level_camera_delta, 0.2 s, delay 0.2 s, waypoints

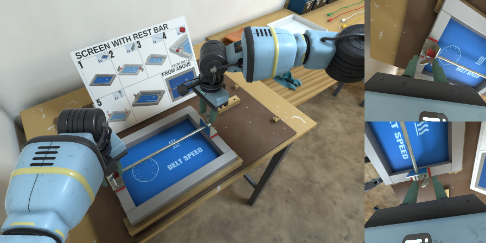R 73 547 485, 0 100 0, -56 0 83, 37. L -195 546 272, 0 100 0, 72 0 69, 37. Base. Camera 1532, -1 77 64, 100 2 0

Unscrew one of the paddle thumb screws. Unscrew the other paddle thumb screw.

R501500500500598500500 L500500500500598500500 B500500500
